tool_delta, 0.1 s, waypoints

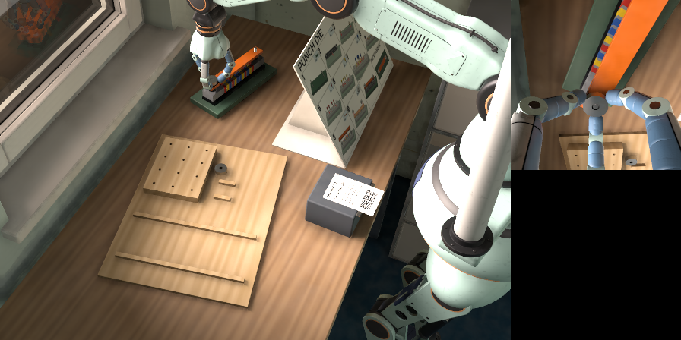R -97 1059 1227, 1 100 0, 70 0 -71, 28, tips 0 -22 146, 19 11 146, -19 11 146. Base. Camera 1149, 1 75 66, 100 -1 0

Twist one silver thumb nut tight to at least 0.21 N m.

R500500500500500533498t500499500i496498500m499500500 B500500500
